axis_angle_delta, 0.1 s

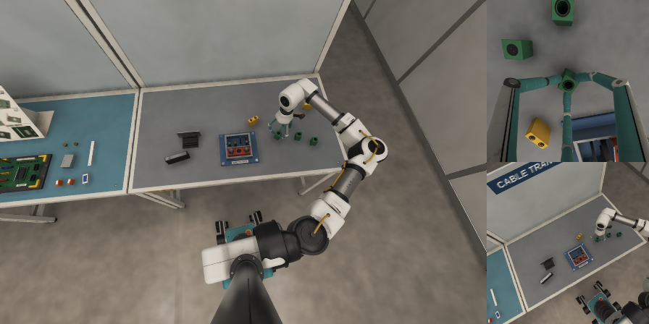R 558 -329 50, 0 0 -100, -64 77 0, 28, tips 0 -19 199, 19 9 200, -19 9 199. Base. Camera 94 -23 945, 35 -8 -93, -23 -97 0

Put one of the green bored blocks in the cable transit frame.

position: 0.0 0.0 0.4; gripper: 1.3; thumb: 0.0 0.4 -0.1; index: -1.0 -0.4 -0.2; middle: 0.9 -0.4 -0.2
